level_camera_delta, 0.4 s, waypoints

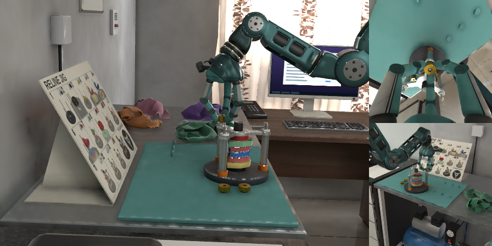R 109 251 1170, 0 100 0, 97 0 23, 21, tips 0 -20 152, 16 9 151, -15 9 151. Base. Camera 400, 1 23 97, 100 -3 0

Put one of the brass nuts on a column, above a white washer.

R499499502500516500485t500515493i490490494m513489492 B500500500
